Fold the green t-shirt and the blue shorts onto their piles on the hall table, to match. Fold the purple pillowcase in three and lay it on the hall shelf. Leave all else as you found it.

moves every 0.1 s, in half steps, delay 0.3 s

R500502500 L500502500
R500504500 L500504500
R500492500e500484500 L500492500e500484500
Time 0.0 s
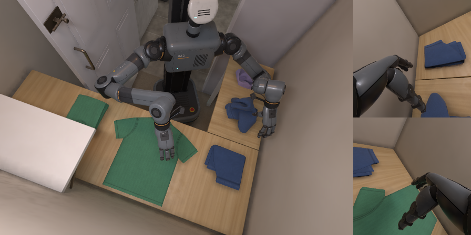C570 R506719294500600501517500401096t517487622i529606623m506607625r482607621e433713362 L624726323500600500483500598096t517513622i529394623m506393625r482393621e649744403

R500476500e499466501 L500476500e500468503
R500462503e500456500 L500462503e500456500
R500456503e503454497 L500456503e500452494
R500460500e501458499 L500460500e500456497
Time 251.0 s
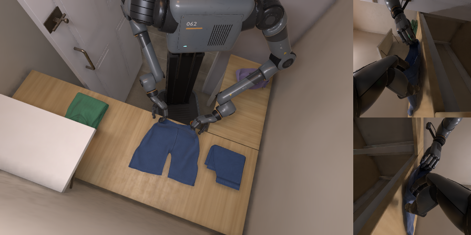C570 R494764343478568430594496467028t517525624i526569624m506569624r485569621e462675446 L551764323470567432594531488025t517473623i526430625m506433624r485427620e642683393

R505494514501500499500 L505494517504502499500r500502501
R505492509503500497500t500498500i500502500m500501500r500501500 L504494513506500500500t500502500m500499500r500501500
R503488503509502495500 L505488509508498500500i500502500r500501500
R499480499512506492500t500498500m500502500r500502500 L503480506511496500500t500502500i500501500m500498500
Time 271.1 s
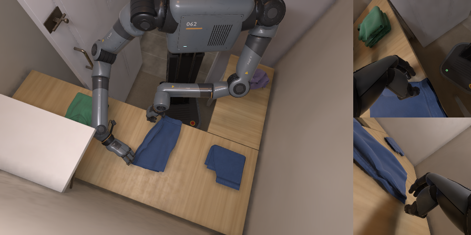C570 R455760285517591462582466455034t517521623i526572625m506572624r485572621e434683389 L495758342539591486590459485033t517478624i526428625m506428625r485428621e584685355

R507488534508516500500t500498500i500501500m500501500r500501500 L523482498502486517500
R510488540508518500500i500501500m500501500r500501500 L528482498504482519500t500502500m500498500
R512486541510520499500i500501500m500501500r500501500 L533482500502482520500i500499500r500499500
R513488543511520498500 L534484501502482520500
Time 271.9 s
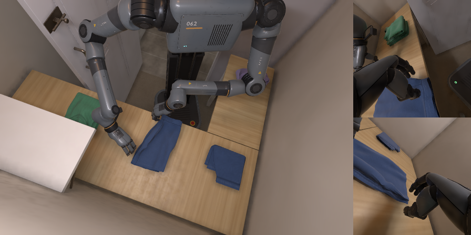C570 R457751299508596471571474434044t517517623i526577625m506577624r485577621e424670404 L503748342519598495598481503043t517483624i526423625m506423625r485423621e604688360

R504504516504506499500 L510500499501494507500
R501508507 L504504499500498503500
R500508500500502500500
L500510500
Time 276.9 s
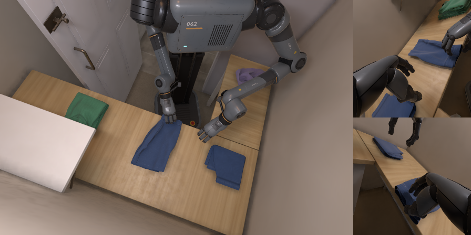C570 R513762344511598481518479404037t517521623i526573625m506574625r485573621e479678448 L557737315498600502577501564059t517491624i527416625m506416625r484415621e647676384

Re418508459
R501508501e435504463 Lm500499500
R503510503500500497500e467502479 L503506497500498500500
R506510503e489502491
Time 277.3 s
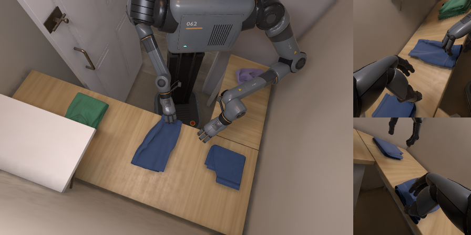C570 R513762344511598481518479404037t517521623i526573625m506574625r485573621e465679443 L557737315498600502577501564059t517491624i527416625m506416625r484415621e647676384

R504508502500500500500 L503508500
hold
hold
hold
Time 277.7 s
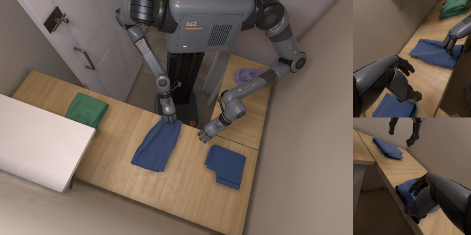C570 R514763344512597481518479404037t517521623i526573625m506574625r485573621e456680438 L558737315498600502576501565059t517491624i527416625m506415625r484415621e647675384

hold
R499512499t500499500
R499518499i500501500m500501500r500501500
R497524497503500500500
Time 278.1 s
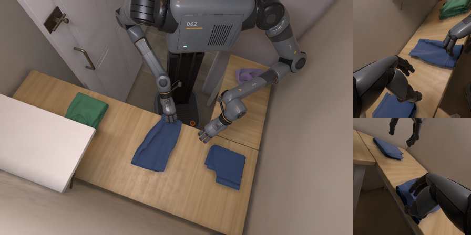C570 R514763344512597481518479404037t517521623i526573625m506574625r485573621e456680438 L558737315498600502576501565059t517491624i527416625m506415625r484415621e647676384

R499528496t500498500i500502500m500502500r500502500
R497530494503500500500r500502500
R497530494504500502500t500498500r500502500
R499524496i500501500
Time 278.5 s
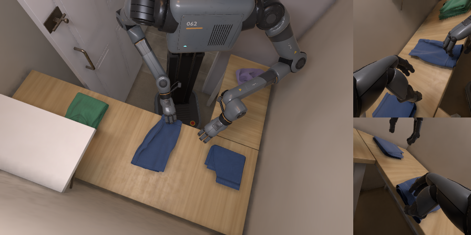C570 R514765344512598482518480404038t517520623i526574625m506574625r485574621e457681436 L558737315498600502576501565059t517491624i527416625m506415625r484415621e647676384

R499520499t500501500i500499500r500498500
R499514496t500505500i500497500m500499500r501493500
Rt500502500m500498500r500498500
R502510496t500503500m500499500r500495500
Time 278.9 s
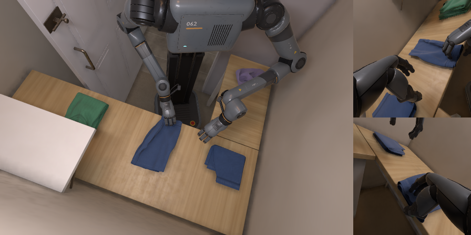C570 R513769343511598484518482403041t517518623i526575625m506576625r485576621e457683435 L558737315498600502576501565059t517491624i527416625m506415625r484415621e647676384

R500510494t501509499i500494499m500497500
R500508494t500503500i500497500m500496500r500498500
R500508494499500499500t500506499i500495499m500498500r500497500
Rt501513497i499491498m500496499r500496500
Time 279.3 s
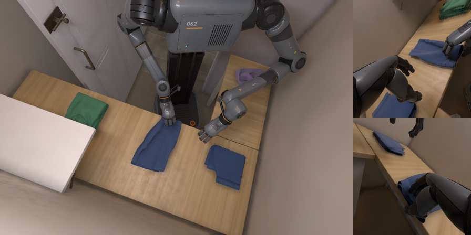C570 R513770342511598484518482403036t517521623i526573625m506574624r485572621e457684434 L558737315498600502576501565059t517491624i527416625m506415625r484415621e647675384

R500510497t502521494i499487497m500494499
R502508496499500501500m500494499r500497500
R502508493t501517495i499492498m500494499r500497500
R499508490t501517494i500494498m500495499r500496500
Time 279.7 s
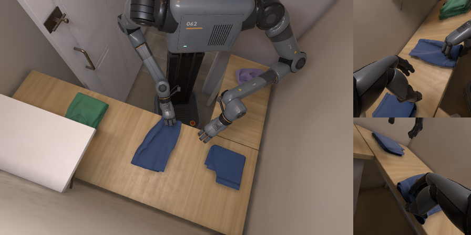C570 R514770341512598483518481403019t518531622i525564623m506569624r486566621e458684434 L558737315498600502576501565059t517491624i527416625m506415625r484415621e647676384

R499508487t501517494i500495499m500496499r500496500
R500508486t501518494i500496500m500496500r500496500
R501506483497500500500i500496500
Rt501520493i500496499m500496500r500497500
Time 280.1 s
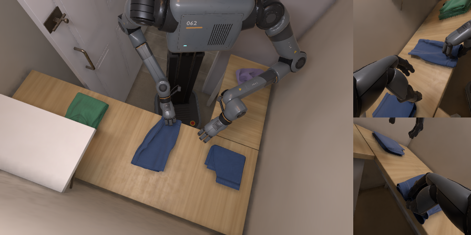C570 R514770341511598483518481403010t518533622i524556621m506563623r486563621e458684434 L558737316498600501576501565059t517491624i527416625m506415625r484415621e647675384

R501508483t501522492i500495498m500496499r500496500
R501508480t501523492m500496499
R501508480496500498500i500497499e496506490
R499508479t501524492m500497500r500498499e497506491
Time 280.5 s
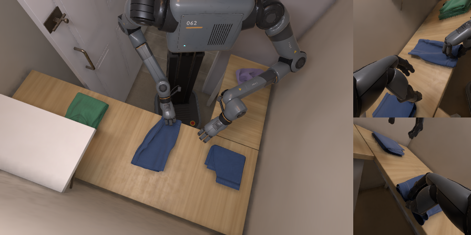C570 R514769341511598483518481404008t518532623i524553622m506560623r486560621e458684434 L558737316498600501576501565059t517491624i527416625m506415625r484415621e647676384

R499508479i500498500e502506493
Rt501526491r500498500
Ri500497500m500498500r500498500
Rt502527490i500497499m500497499r500497500
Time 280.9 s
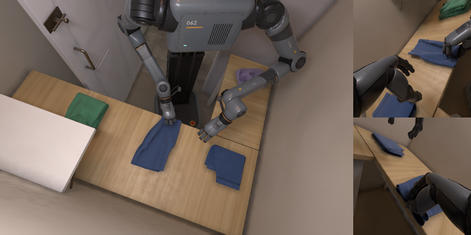C570 R514769340512598482518480404006t518531624i524550620m506556622r487557621e457685433 L558737316498600501576501565059t517491624i527416625m506415625r484415621e647676384

Ri500497499
Rt502528490i500497499m500497499
hold
Rr500498500
Ri500497498
R499506482t502529490
R500498486i500497499
R500486489m500498499
R500482494500500500500i499493498r500499500
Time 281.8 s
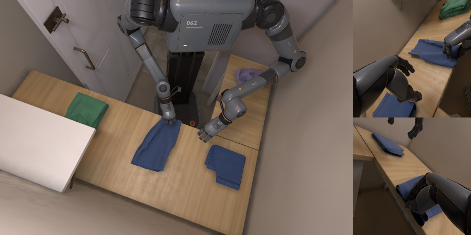C570 R514769340512598482518480404004t518531624i524548621m506554622r487553622e457685433 L558737316498600501576501565059t517491624i527416625m506415625r484415621e647676384

R501482499501502501500t502516494i500494498m500498499r500499500
R501480501503504503500t501509497i500497499m500499500r500499500
R499478499504504502500
R496476493506504500500
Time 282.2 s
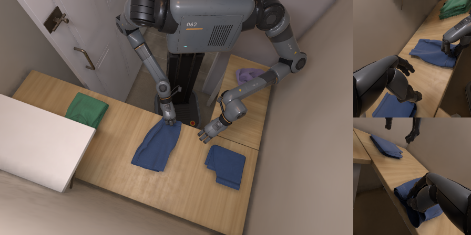C570 R514765338512598482517480404000t517539623i524553623m506555623r487552621e456684433 L558737315498600502576501565059t517491624i527416625m506415625r484415621e647676384

R498474489506506500500
R495472486506506503500
R495472483506506503500
R495470480507506502500
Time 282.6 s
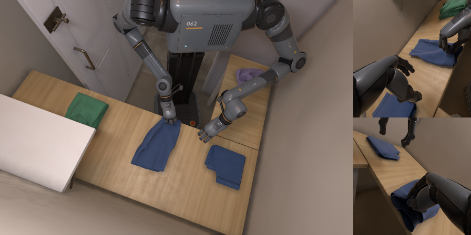C570 R514758338510598485514483402000t516538623i524554624m506556623r487552621e453683432 L558737315498600502576501565059t517491624i527416625m506415625r484415621e647676384

R492468474507506502500
R491468470507506502500
R490468466507506502500
R488468461508506503500
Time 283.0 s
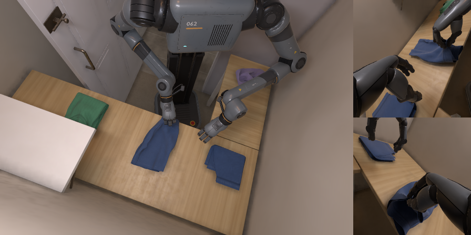C570 R512750334509599489510488401000t516538623i524554624m506556623r487551621e450683430 L558737315498600502576501565059t517491624i527416625m506415625r484415621e647676384

R486472459508506503500m500498500e493518457
R484474454507508502500t502510497i500495499e494518453
R482476449507508502500t502509497i500496499
R480480444510508502500r500499500
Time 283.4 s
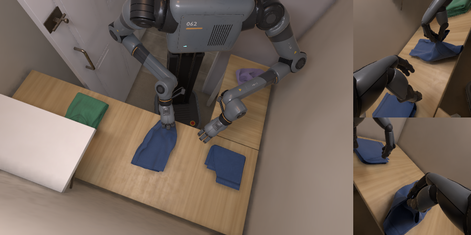C570 R510741326507600495505494400000t516538623i524554624m506556624r487551621e449686423 L558737315498600502576501565059t517491624i527416625m506415625r484415621e647676384

R480484444510508502500
R479486443507508502500t502511497i500495498
R478490439507508502500t502509497
R476494437508508500500
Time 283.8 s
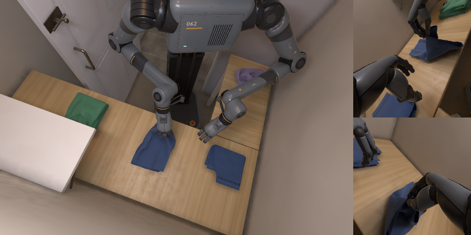C570 R505734313506600502498502400000t516538623i524554624m506556624r487551621e449691409 L558737315498600502576501565059t517491624i527416625m506415625r484415621e647676384

R478498439508506500500t502511497m500497499
R486502461504504502500t502513496i499493498
Rt502511496i500494498
Rt502510497r500499500
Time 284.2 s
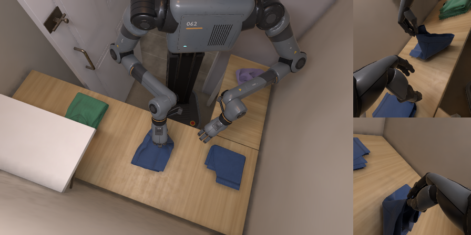C570 R500731300506600508493508401000t516539623i524554624m506556624r487551621e451695396 L558737315498600502576501565059t517491624i527416625m506415625r484415621e647676384

hold
hold
hold
R500510497
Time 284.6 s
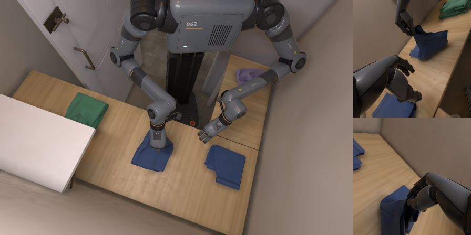C570 R500731298505600508492508401000t516539623i524554624m506556624r487550621e451695394 L558737315498600502576501565059t517491624i527416625m506415625r484415621e647676384

hold
R500508500
hold
hold
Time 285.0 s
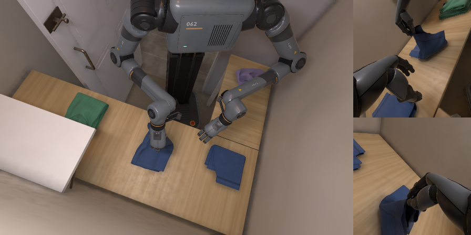C570 R500731298505600508492508401000t516539623i524554624m506556624r487550621e451695394 L558737315498600502576501565059t517491624i527416625m506415625r484415621e647676384

hold
hold
hold
hold
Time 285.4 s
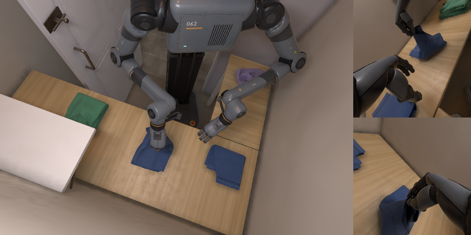C570 R500731298505600508492508401000t516539623i524554624m506556624r487550621e451695394 L558737315498600502576501565059t517491624i527416625m506415625r484415621e647676384

hold
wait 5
R497506491503504500500
R496504481506506500500
R494500467506510500500
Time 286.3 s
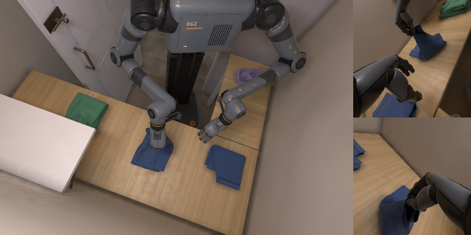C570 R500731298505600508492508401000t516539623i524554624m506556624r487550621e451695394 L558737315498600502576501565059t517491624i527416625m506415625r484415621e647676384

R490500457508516500500
R489500453510518502500
R489504453508516500500t502511496m500496499e514500445
R490510454508514500500t502510497
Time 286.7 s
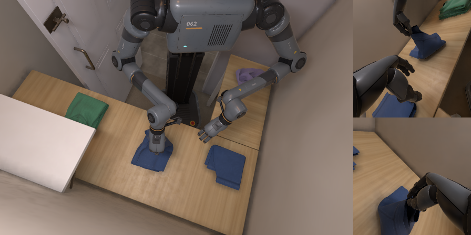C570 R498730293506599511486512402000t516539623i524554624m506556624r487550621e453696390 L558737315498600502576501565059t517491624i527416625m506415625r484415621e647676384

R490518457508512500500
R488524459507512499500t502512496i499493498
R487530457506512500500r500499500
R488536459506512500500t502514495i499492497m500496498
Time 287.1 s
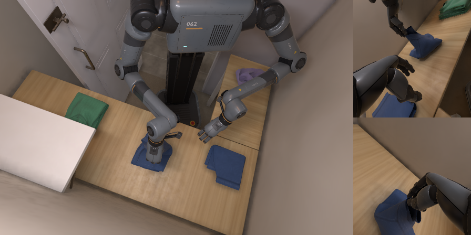C570 R496730283507598518474519405000t516539623i524554624m506555625r487550621e457696378 L558737315498600502576501565059t517491624i527416625m506415625r484415621e647676384

R487538460507512499500t502512496i499493497
R483540461506510497500t503515495i499492497m500495498
R483542461506510497500t503517494i499490497
R485544464506510497500t503519493i499489496m500494498
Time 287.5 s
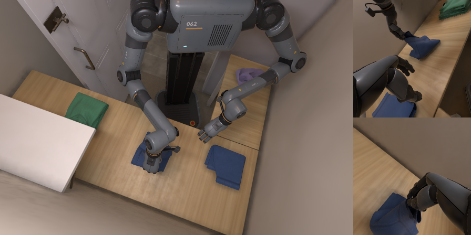C570 R493736274510597523466525409000t516539623i524553625m506555625r487549621e461695369 L558737315498600502576501565059t517491624i527416625m506415625r484415621e647676384

R485546467506510497500t504522491i499487495m500493497
R487548468506508497500t504524490i499486494m500492496r500499500
R490548471506506497500
R491548476504506499500
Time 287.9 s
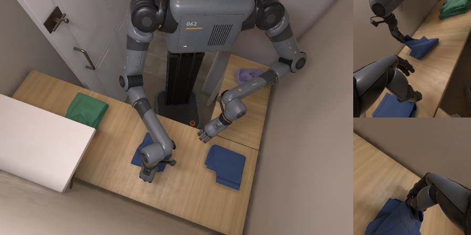C570 R490744266514595527460531414000t516539624i524553625m506555625r487549621e465694361 L558737315498600502576501565059t517491624i527416625m506415625r484415621e647676384

R492550480503504497500
R492552483503504497500
R492552483504504499500
R493548484504502499500
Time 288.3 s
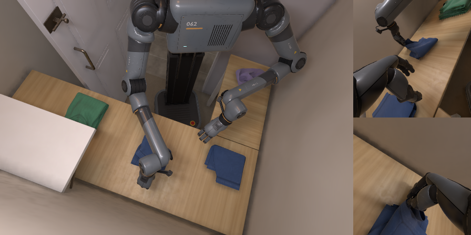C570 R488753260517593531456536417000t515539623i524553625m506555625r487548621e468691354 L558737315498600502576501565059t517491624i527416625m506415625r484415621e647676384

R493542487503502497500
R495532491
R496524496
R499516499500500500500t503518494i499490496m500495498
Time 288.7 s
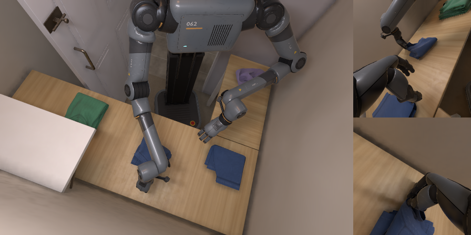C570 R486763256520592535455540420000t515539623i524553625m506555625r487548621e473687346 L558737315498600502576501565059t517491624i527416625m506415625r484415621e647676384

R499510499t503511496i499494497m500496498
hold
Rt502512496i499493497m500496498
hold
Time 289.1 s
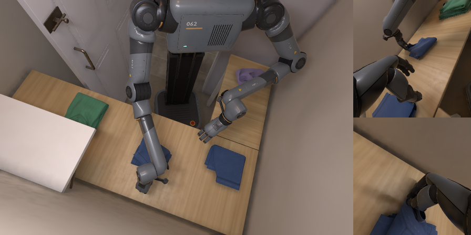C570 R486765255521591535455540420000t515539624i524553625m506555625r487548621e474686344 L558737315498600502576501565059t517491624i527416625m506415625r484415621e647676384

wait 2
R499508499499500501500t502508498i500495499m500497499r500502500
R497508494t502498500i500503500m500504500r499510500
R496508493496498501500t501498500m500502500r499507499
R496508493494496503500t501492500i501508500m500507500r499510500
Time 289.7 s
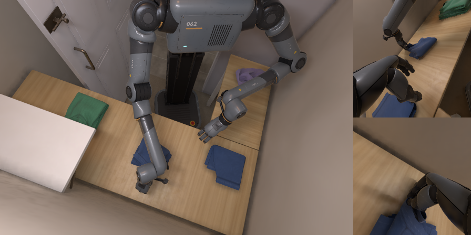C570 R485765255520592535455540420000t515539623i524554625m506555625r487548621e474686344 L558737315498600502576501565059t517491624i527416625m506415625r484415621e647676384

R495508494494498503500t501496500i500503500m500501500r500503500
R493506493494498503500t500493500i501506500m500505500r499507500
R493506493494496503500t500491500i501509500m500509500r499509500
R492506491494494503500t500491500i501509500m500510500r499509500
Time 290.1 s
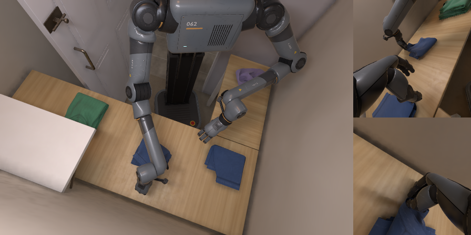C570 R485765254518593532456537418009t517534624i525560625m506560625r486558621e474686344 L558737315498600502576501565059t517491624i527416625m506415625r484415621e647676384

R488506490493494504500r499507500
R485504490491494505500
R483502491490492504500
R482500492490490504500
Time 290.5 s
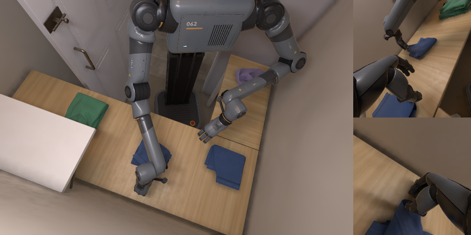C570 R483765252515595528458532415027t517525624i525568625m506569625r486568621e473686345 L558737315498600502576501565059t517491624i527416625m506415625r484415621e647676384

R482498498489488505500t500499500i500501500r500501500
R480490505487488504500
R481482512489486502500t500498500i500502500m500502500r500502500
R480474516490486504500r500501500
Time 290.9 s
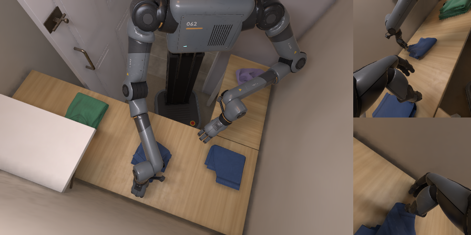C570 R479764250510597522463524410030t517524624i526570625m506570625r485570621e470687346 L558737315498600502576501565059t517491624i527416625m506415625r484415621e647676384

R478470521490484504500t500498500i500502500r500502500e451506541
R477472522490484501500r500501500
R475476523492484500500i500501500m500501500r500501500
R475480526493486501500t500499500
